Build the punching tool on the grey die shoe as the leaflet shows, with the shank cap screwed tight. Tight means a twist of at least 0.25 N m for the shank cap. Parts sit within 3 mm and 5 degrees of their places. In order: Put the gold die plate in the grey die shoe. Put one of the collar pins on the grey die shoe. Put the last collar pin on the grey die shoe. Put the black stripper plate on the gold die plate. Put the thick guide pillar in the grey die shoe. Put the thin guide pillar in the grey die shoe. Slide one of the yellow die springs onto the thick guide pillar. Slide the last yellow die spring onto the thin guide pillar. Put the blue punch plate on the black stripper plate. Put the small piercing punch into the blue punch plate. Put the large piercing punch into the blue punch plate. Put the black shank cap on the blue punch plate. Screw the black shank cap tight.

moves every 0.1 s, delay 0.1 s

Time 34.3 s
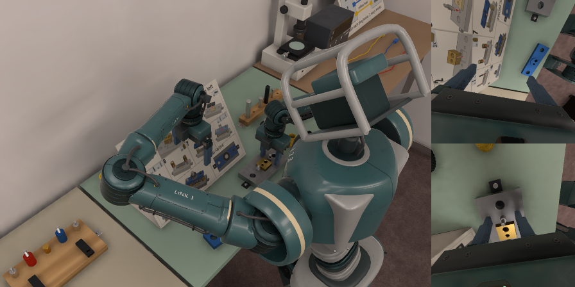C546 R549760491500600500575500434050e617709522 L484712452500600500575500434110e454659383

R501477503500507500500
R505477509500520499500
R509481515500530499500
R513488520500534500500
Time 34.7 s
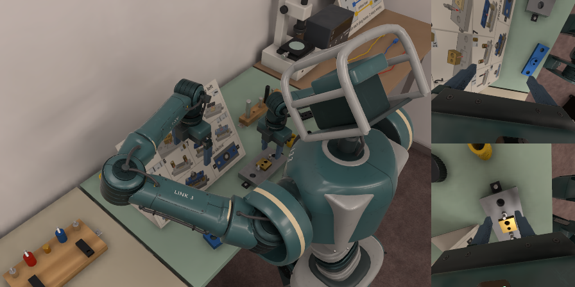C546 R550751493500600500565500424050e618705523 L484712452500600500575500434110e454659383

R515493523500535500500
R515496524500535500500
R514497524500535500500
R515498524500536500500
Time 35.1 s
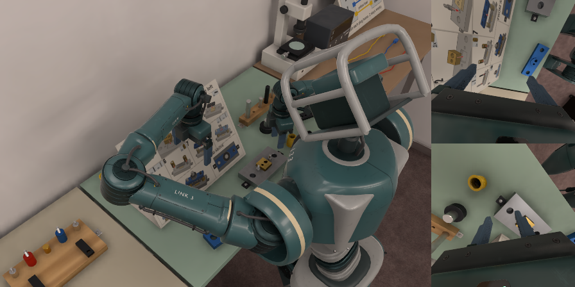C546 R556747502500600500518500402050e628702522 L484712452500600500575500434110e454659383

R516499524500535499500
R515500524500535499500
R514500524501535500500
R515500524501535500500
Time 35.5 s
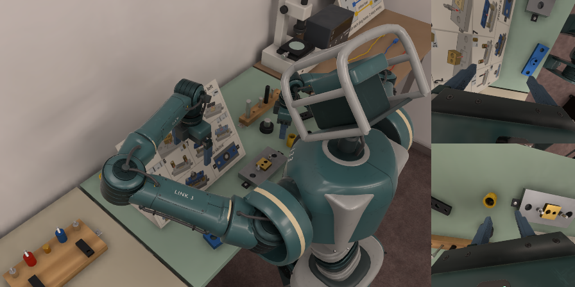C546 R563747513500600499464500407050e637699520 L484712452500600500575500434110e454659383

R516500524500535500500e515489495
R515500525500535500500
R515500524500535500500
R515500523500535499500
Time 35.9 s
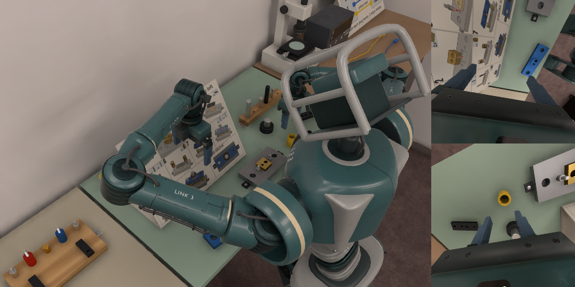C546 R569747523500600500421500439050e644695518 L484712452500600500575500434110e454659383

R515500524501535499500
R515500524501535500500
R515501524501535500500
R516502524500535500500
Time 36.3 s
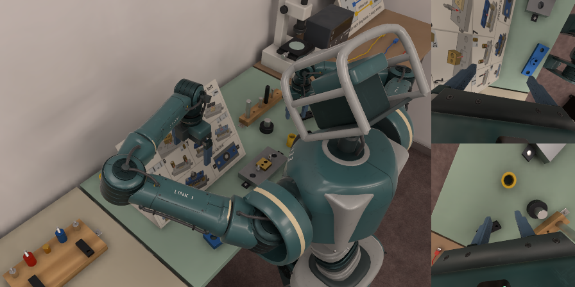C546 R576747534500600500401500488050e649693516 L484713452500600500575500434110e454659383

R515503523500535500500
R515505524500536499500
R515507523500536499500
R514510522501535500500
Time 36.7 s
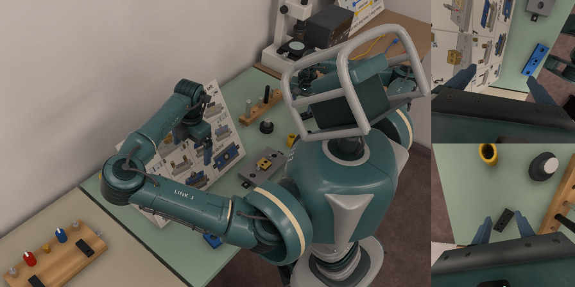C546 R582748544500600499409500541050e651692514 L484712452500600500575500434110e454659383

R513514519501535500500
R510519515500535500500
R506520510500527500500
R502517504501514499500
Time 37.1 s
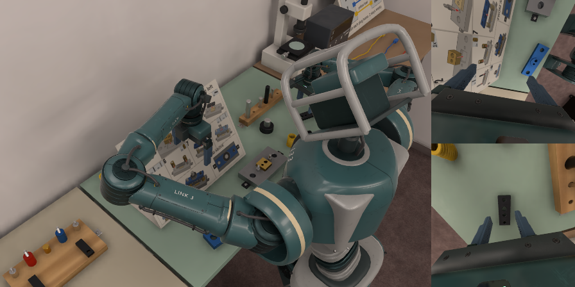C546 R588754553500600499444500583050e652693514 L484712452500600500575500434110e454659383

R501512500501505499500
R500506500
R500503501
hold
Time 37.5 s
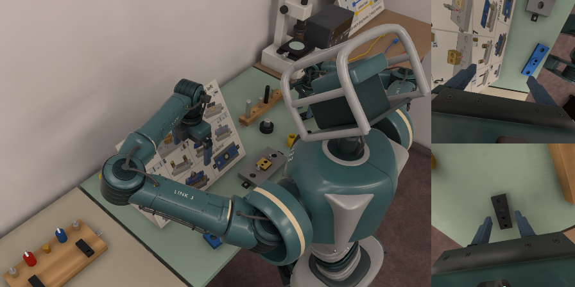C546 R588760554500600500455500590050e651695514 L484712452500600500575500434110e454659383

hold
hold
R500505499
R500511498
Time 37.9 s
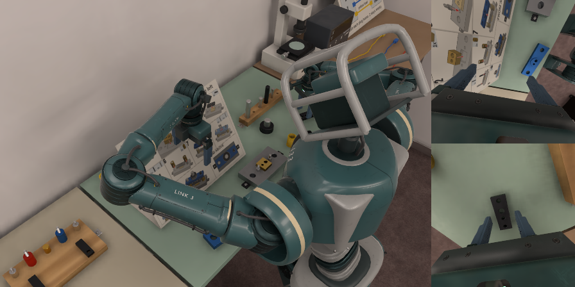C546 R588760554500600500455500589050e651695514 L484712452500600500575500434110e454659383

R500512499
R500509500
R500506500
R500504500
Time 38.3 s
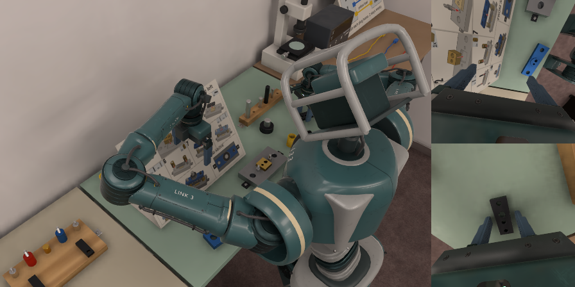C546 R588765554500600500455500589050e651696514 L484712452500600500575500434110e454659383

hold
hold
hold
R500500499500500500460
R500500500500500500460
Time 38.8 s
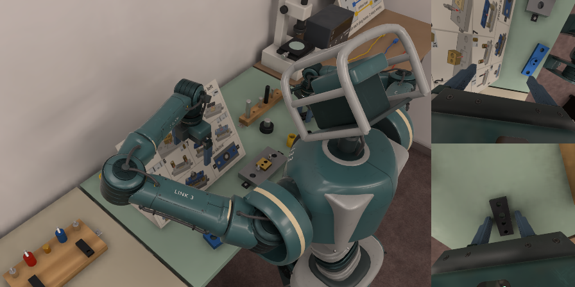C546 R588766554500600500455500589050e650696514 L484712452500600500575500434110e454659383

R500500500500500500460
R500500500500500500463
hold
hold
R500494500500496500500
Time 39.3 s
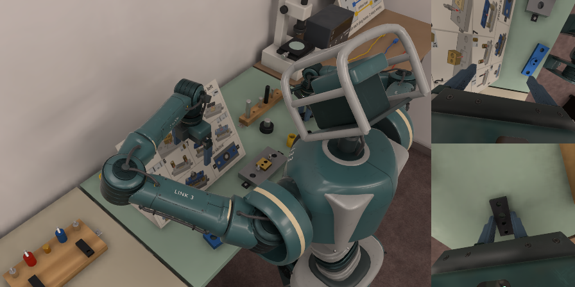C546 R588766554500600500455500589032e651696514 L484712452500600500575500434110e454659383

R499484499500489500500
R498475498500481501500
R496470495500473500500
R493470491500468500500
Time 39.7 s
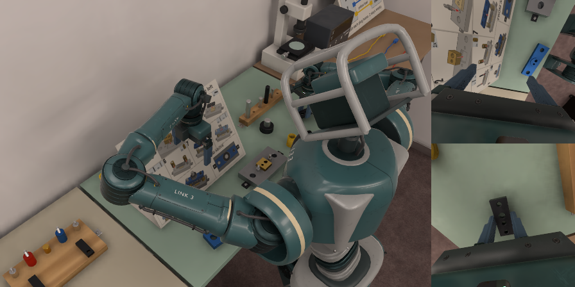C546 R588760553500600500441500581032e651695514 L484712452500600500575500434110e454659383

R490473486499466500500
R488478481499466500500
R485483478500466500500
R483487476500466500500e496498503
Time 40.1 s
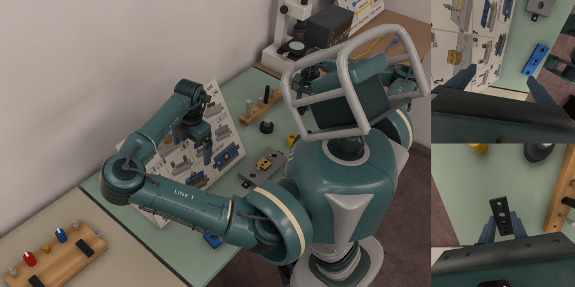C546 R584748547500600500409500542032e652692514 L484712452500600500575500434110e454659383

R483490475500467500500e494498504
R483493474499466500500
R482496474499466500500
R482498473499466501500
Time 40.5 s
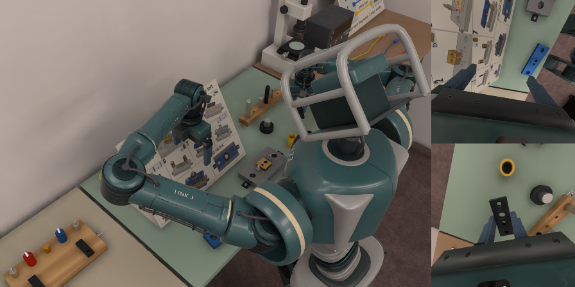C546 R577744536500600500400500491032e649692516 L484713452500600500575500434110e454659383

R482499473500466501500
R482499473500467500500
R483499473500467500500
R483500473499466500500
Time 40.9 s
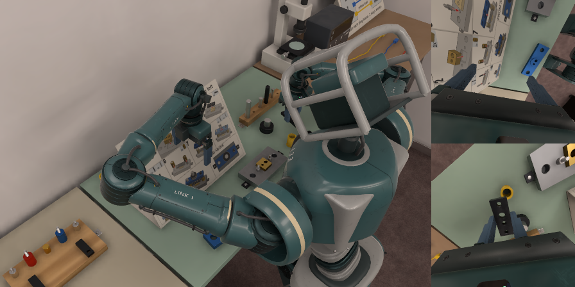C546 R569743524500600500418500442032e644695518 L484712452500600500575500434110e454659383

R482500474499466500500
R482500473500467501500
R482499473500467501500
R483499473499466500500
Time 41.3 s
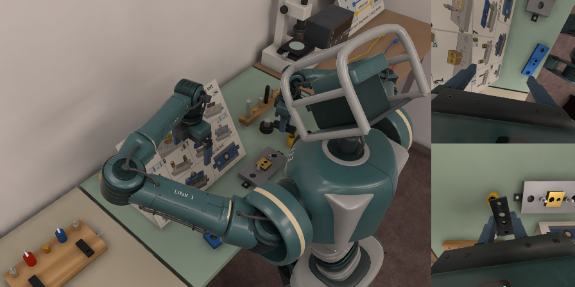C546 R562743512500600500458500409032e636699521 L484713452500600500575500434110e454659383

R483500473499466500500e476503506
R482501473500467501500
R482501473500467501500
R483501473500466500500
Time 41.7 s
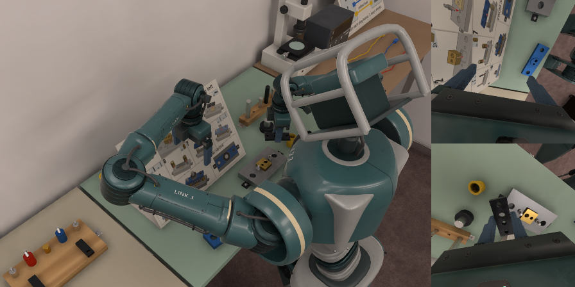C546 R554744500500600500509500400032e625701523 L484713452500600500575500434110e454659383

R483502473500466500500
R484506475499467500500
R485510477499468501500
R489512483500475501500
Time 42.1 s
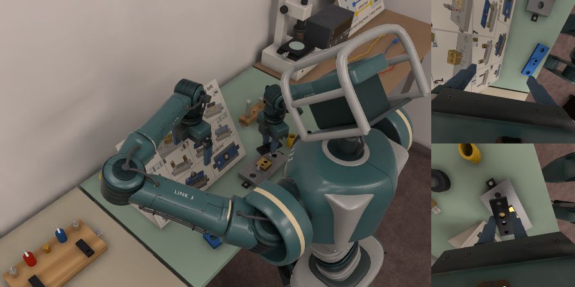C546 R547745489500600500557500418032e612704524 L484712452500600500575500434110e454659383

R495512492500487500500
R499510498
R500506500500499500500
R500502500
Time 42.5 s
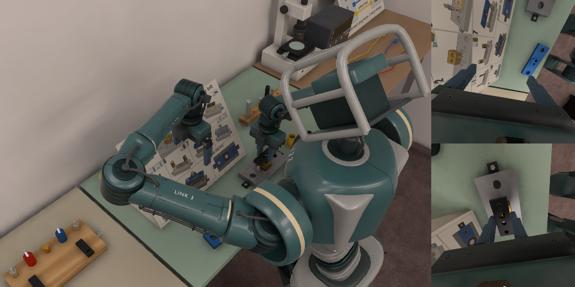C546 R543750484500600500575500434032e607707523 L484712452500600500575500434110e454659383

R500500500
R500500500
hold
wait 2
R500501500
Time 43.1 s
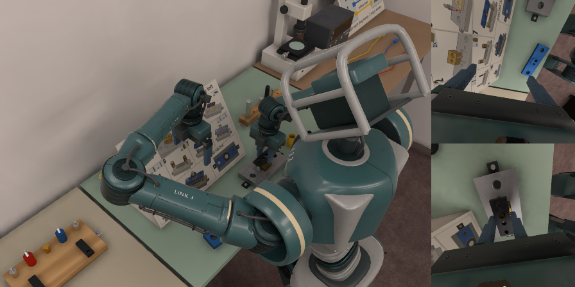C546 R543751484500600500575500434032e608707522 L484713452500600500575500434110e454659383

R501503500
R501504500
R500503500
R500502500
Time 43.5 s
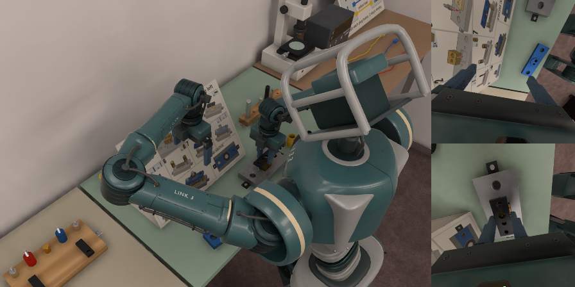C546 R544753484500600500575500434032e608708522 L484712452500600500575500434110e454659383

R500503500
R500506500
R500508500
R500507500
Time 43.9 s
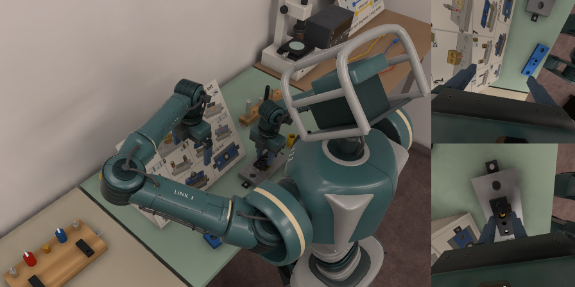C546 R544755484500600500575500434032e608709522 L484712452500600500575500434110e454659383

R500506500
hold
hold
hold
R500502500500500500513
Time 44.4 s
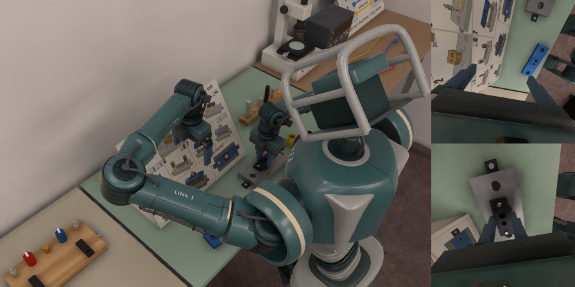C546 R544757484500600500575500434032e609710522 L484712452500600500575500434110e454659383

hold
hold
hold
R500493500
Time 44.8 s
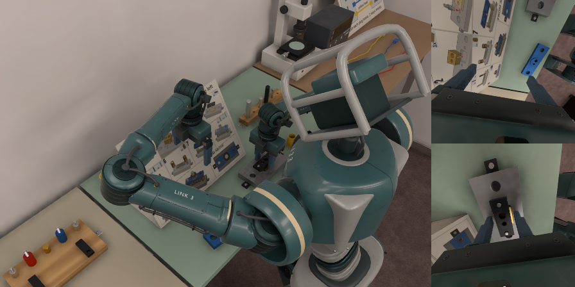C546 R543757484500600500575500434045e609710522 L484713452500600500575500434110e454659383

R500481500
R499468505
R498458512
R496457524e500467508
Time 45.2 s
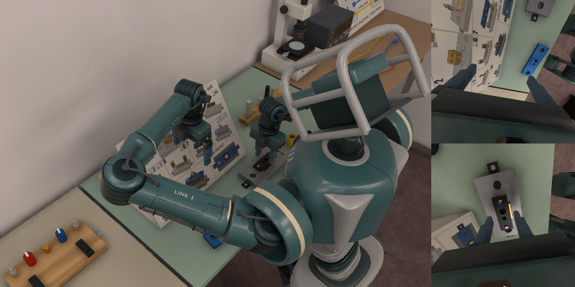C546 R543749485500600500575500434045e608706523 L484712452500600500575500434110e454659383

R493464536e507468508
R491475546e507478504
R491487550
R490493553
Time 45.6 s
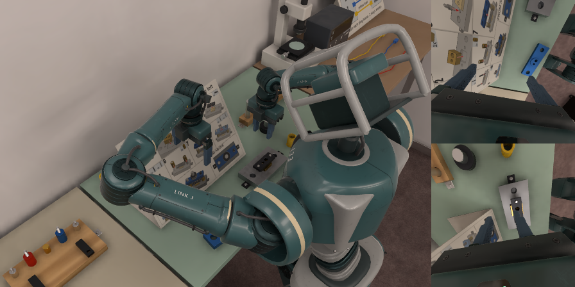C546 R541734500500600500575500434045e610695526 L484712452500600500575500434110e454659383

R490498555
R491501555
R491503555
R490505554
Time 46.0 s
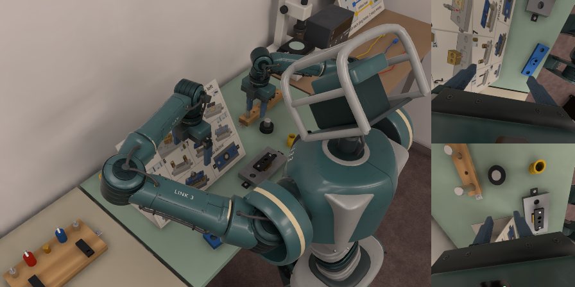C546 R536732523500600499575499434045e610693526 L484712452500600500575500434110e454659383

R490509553
R492517542
R496527524
R498529509
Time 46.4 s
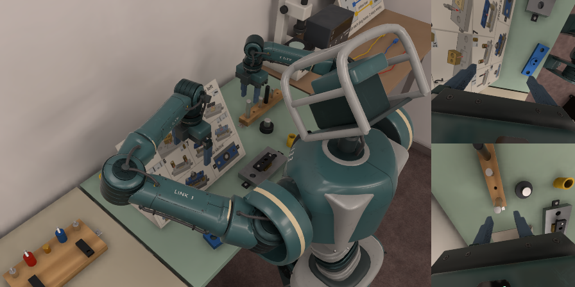C546 R532736545500600499575499434045e604692526 L484713452500600500575500434110e454659383

R499523502
R500514500
R500507500
R500504500
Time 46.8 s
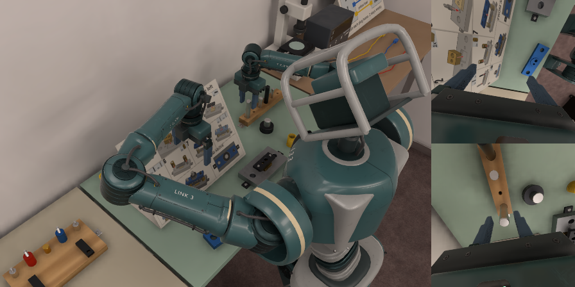C546 R532745548500600499575500434045e603696525 L484712452500600500575500434110e454659383

hold
hold
hold
R501500499500501500485
R501500498
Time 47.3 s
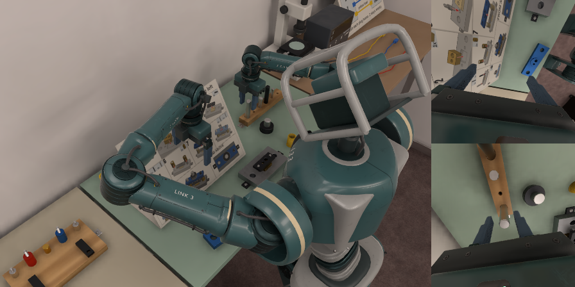C546 R532746548500600500575500434045e604696525 L484712452500600500575500434110e454659383

R501500498
hold
hold
hold
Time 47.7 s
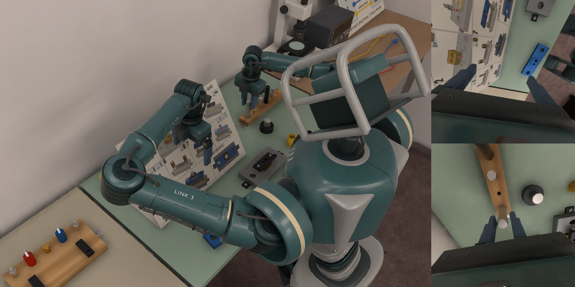C546 R532746547500600500575500433030e604696525 L484712452500600500575500434110e454659383

hold
hold
R500500500500500500470
hold
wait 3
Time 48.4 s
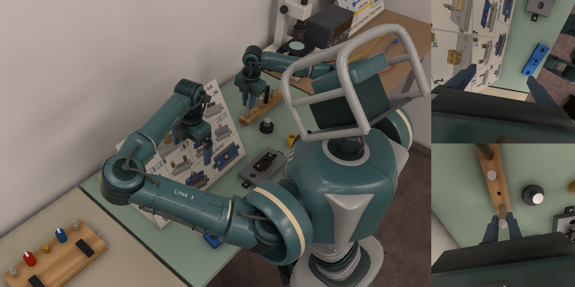C546 R532746547500600500575500433019e604696525 L484712452500600500575500434110e454659383

hold
R500495500
R500488500
R500479500
R500474498
R500471488
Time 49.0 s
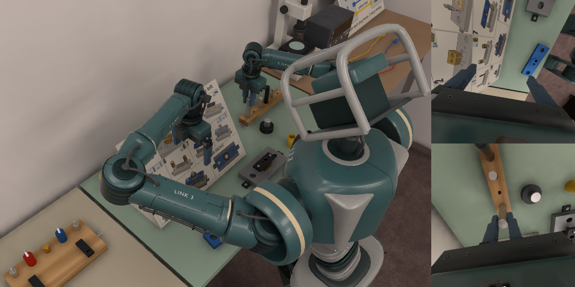C546 R532742547500600500575500433019e604695525 L484713452500600500575500434110e454659383

R500469473
R500473459
R500483451
R500491447
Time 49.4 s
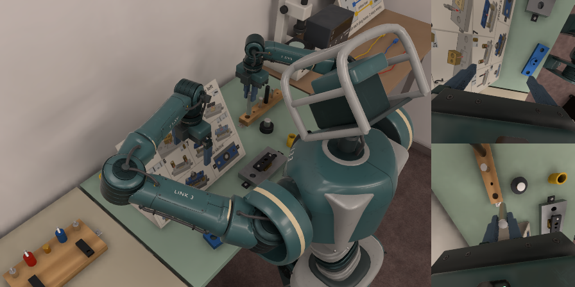C546 R532730536500600500575500433019e606691526 L484712452500600500575500434110e454659383

R500496446e500491501
R500498445e497490501
R500499444
R500500443
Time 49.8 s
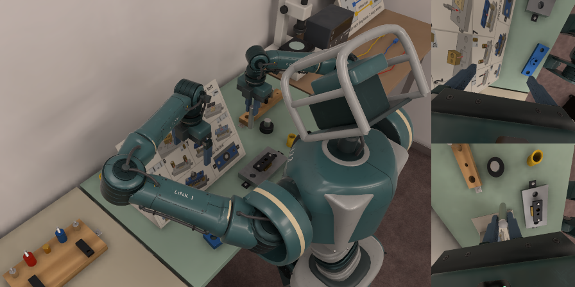C546 R533727513500600501575501433019e605688526 L484713452500600500575500434110e454659383

R500501445
R500504445e480493498
R500508445e475493496
R501513454e478502496
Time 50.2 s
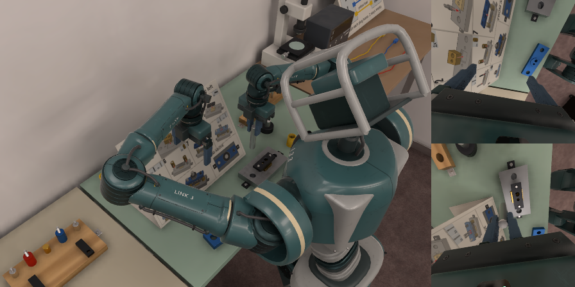C546 R533728489500600501575500433019e597688525 L484712452500600500575500434110e454659383

R501520466e482510495
R500521480
R500517491
R500512498
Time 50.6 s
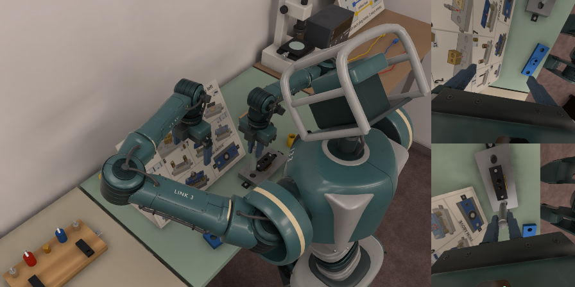C546 R533736473500600500575500433019e589690523 L484712452500600500575500434110e454659383

R500506500
R500503500
hold
hold
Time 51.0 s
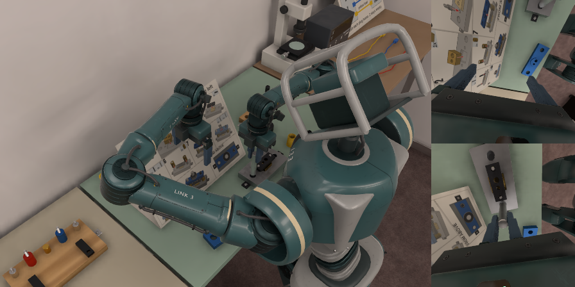C546 R533740473500600500575500433019e589693523 L484713452500600500575500434110e454659383

hold
R500501500
R500503500
R500504500
R500503500
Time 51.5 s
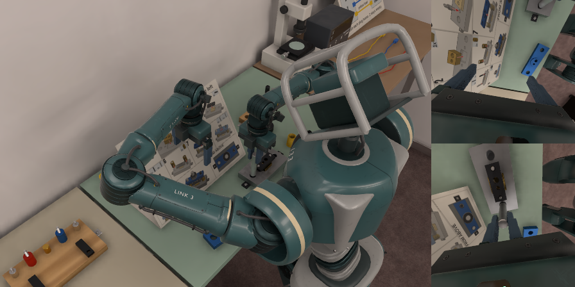C546 R533741473500600500575500433019e589693523 L484713452500600500575500434110e454659383

R500503500
R500504500
R500508500
R500511500
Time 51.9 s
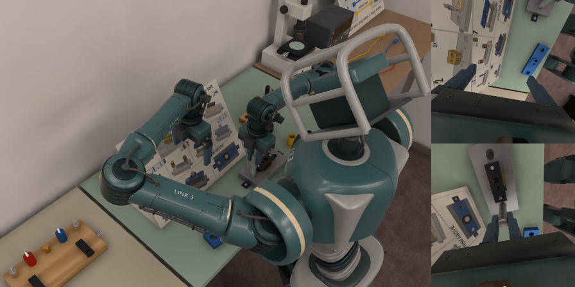C546 R533743473500600500575500433019e589694523 L484712452500600500575500434110e454659383

R500510500
R500507500
hold
hold
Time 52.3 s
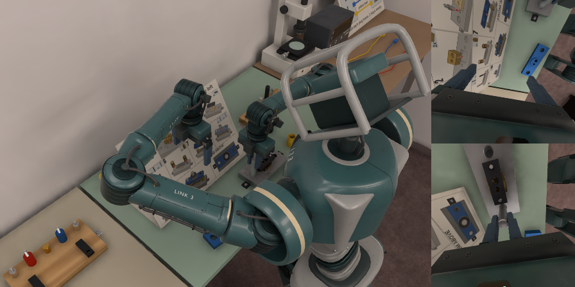C546 R533747473500600500575500433019e590696522 L484712452500600500575500434110e454659383

hold
R500502500500499500517
hold
hold
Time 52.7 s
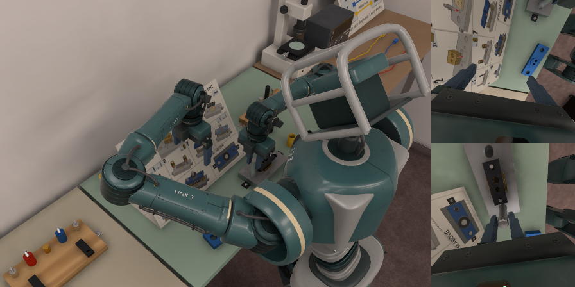C546 R533747473500600500575500434029e590696522 L484713452500600500575500434110e454659383

hold
R500494500
R500483500
R501474507
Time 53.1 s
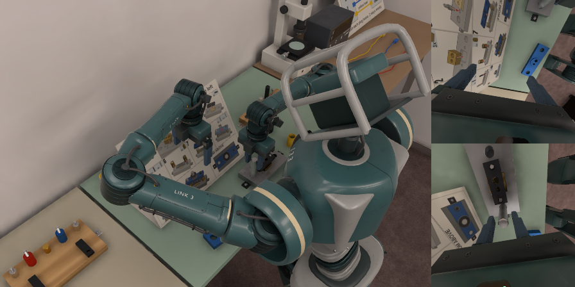C546 R533745473500600500575500434036e590696523 L484713452500600500575500434110e454659383

R503468519
R507472533
R509483544
R510492550
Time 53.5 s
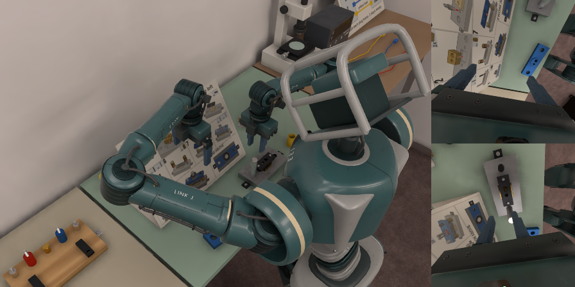C546 R535733483500600500575500434036e595690525 L484712452500600500575500434110e454659383

R510497552500501500500
R510499551
R511500552
R511501552
